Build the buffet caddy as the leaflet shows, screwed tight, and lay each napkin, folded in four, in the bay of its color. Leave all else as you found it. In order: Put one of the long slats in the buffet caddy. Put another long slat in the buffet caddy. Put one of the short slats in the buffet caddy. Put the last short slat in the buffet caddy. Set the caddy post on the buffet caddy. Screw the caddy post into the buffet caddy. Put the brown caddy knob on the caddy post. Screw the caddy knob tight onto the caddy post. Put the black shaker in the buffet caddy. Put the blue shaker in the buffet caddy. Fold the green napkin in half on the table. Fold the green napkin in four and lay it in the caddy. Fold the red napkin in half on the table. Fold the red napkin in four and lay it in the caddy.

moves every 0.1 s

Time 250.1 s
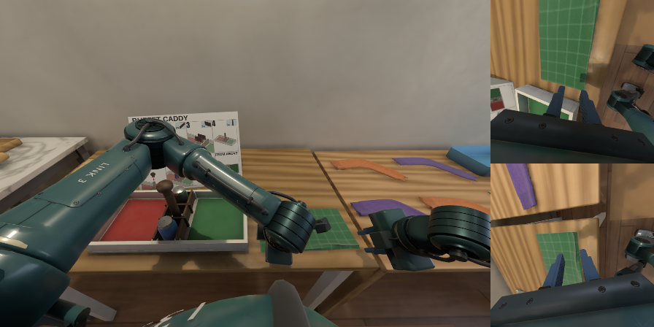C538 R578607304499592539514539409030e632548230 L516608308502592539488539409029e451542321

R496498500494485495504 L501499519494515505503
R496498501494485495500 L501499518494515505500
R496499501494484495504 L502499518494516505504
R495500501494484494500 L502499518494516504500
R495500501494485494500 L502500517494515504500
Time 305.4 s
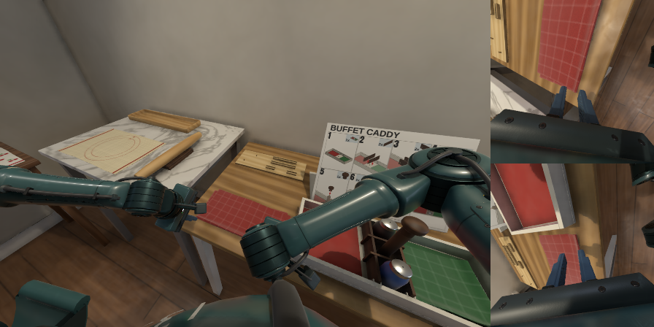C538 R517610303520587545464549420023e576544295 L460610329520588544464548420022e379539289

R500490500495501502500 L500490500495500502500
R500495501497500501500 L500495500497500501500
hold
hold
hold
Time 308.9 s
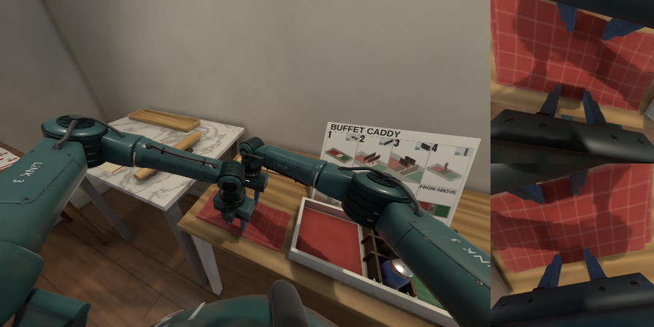C538 R502620347498600495409500541042e555558297 L491621324502600505591500458041e420540318

R499505500500500500500
L500502500
hold
L500500500
R501501501 L500500500
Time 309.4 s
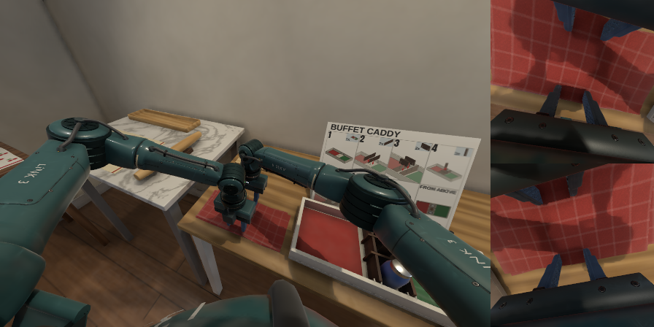C538 R502622347498600495409500541042e555558297 L492622324502600505591500459041e420541319

R501504501 L500503500
R501507500 L500506500
R500507500 L500507500
R500506500 L500506500
R500505500 L500505500
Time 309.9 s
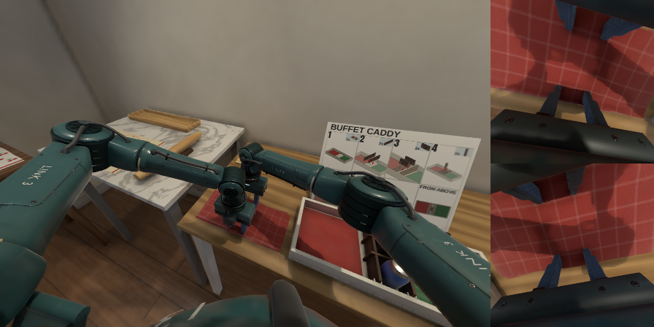C538 R502624348498600495409500541042e554560296 L492625324502600505591500459041e421542319

R501504500 L500503500
L500504500
R500504500500500500494 L500504500500500500494
hold
hold
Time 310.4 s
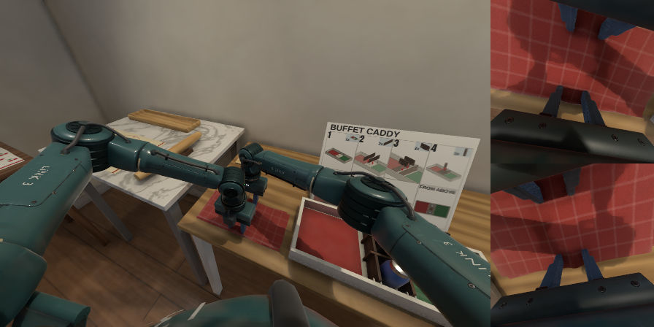C538 R502625348498600496409500541036e554560297 L492625324502600505591500459035e420543319

hold
R500503500499500500494 L499504500500500500495
hold
hold
hold
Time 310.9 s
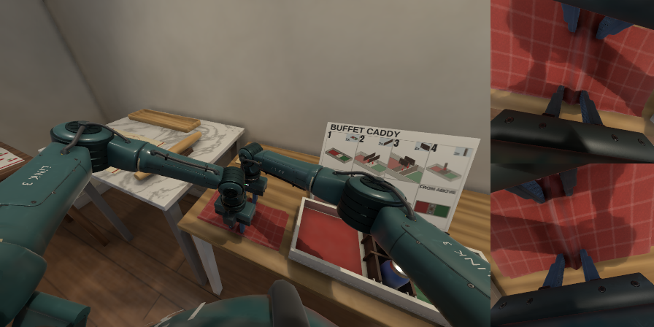C538 R502624348498600495409500541030e554560297 L492625324503600505591500459031e420543319

R501504500500500500495 L499504500499500500495
hold
hold
hold
R500503500499500500495 L499504500500500501494
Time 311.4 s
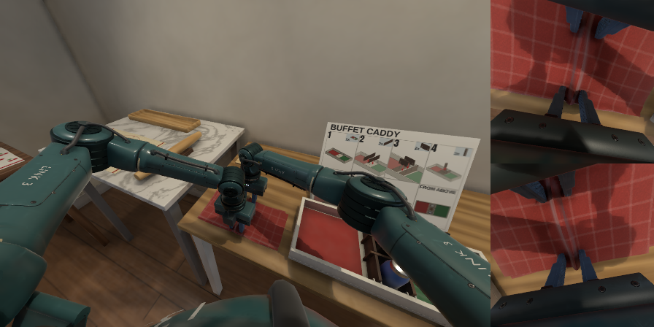C538 R502624348498600496409500541022e554560297 L492625324503600505591500459022e420543319

hold
hold
hold
R501504500500500500494 L500504500500500500495
hold
hold
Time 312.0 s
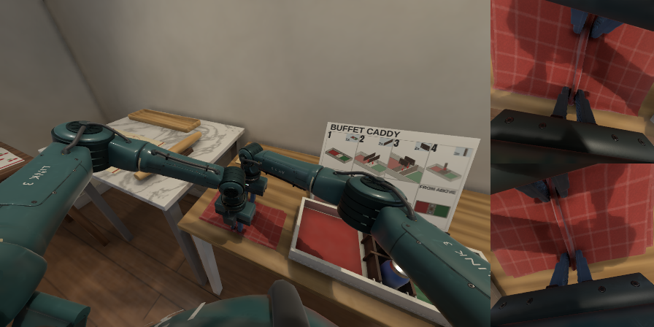C538 R502624348498600496409500541015e554560297 L492625324502600505591500459015e421543319

L499504500
R500503500499500500495 L499504500500500500494
hold
hold
hold
R500504499500500500497 L499504500499500500497
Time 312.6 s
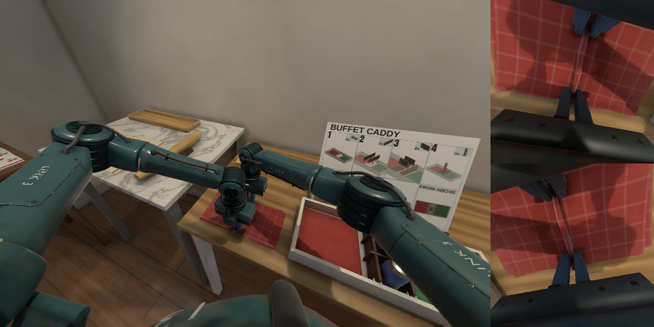C538 R502624348498600495409500541010e554560297 L492625324503600505591500459009e420543319

hold
hold
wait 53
R501500500 L499500500
R501495500 L499495500
R501486500 L500486500
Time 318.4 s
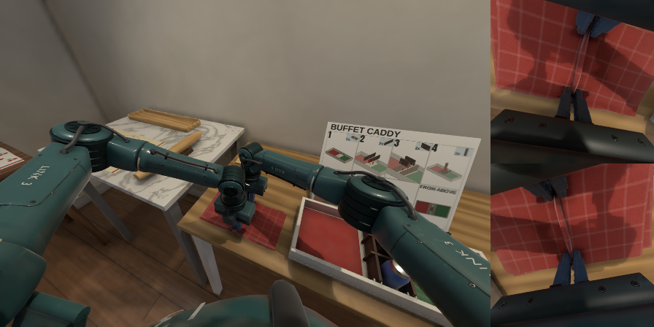C538 R502624348498600495409500541007e554559296 L492624324502600504591500459007e420542318

R500477501 L501478500
R500474501 L500475501
R501475501 L500475501
R501474501 L500474501e498484498
R501474502 L501474502
